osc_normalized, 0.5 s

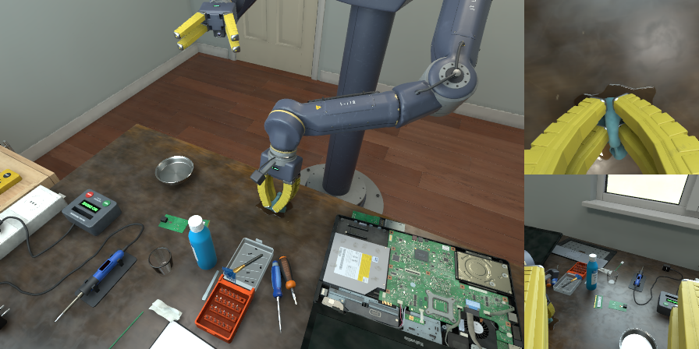R 627 -144 344, 85 51 -15, 51 -86 0, 110. L 705 127 10, 24 4 -97, 14 -99 0, 5. Camera 1119 451 665, -53 -46 -72, -64 77 -3

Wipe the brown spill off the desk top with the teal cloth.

[-0.001, -0.003, 0.000, 0.000, 0.000, 0.000, -1.00, 0.145, -0.023, 0.002, 0.000, 0.000, 0.000, 0.92]
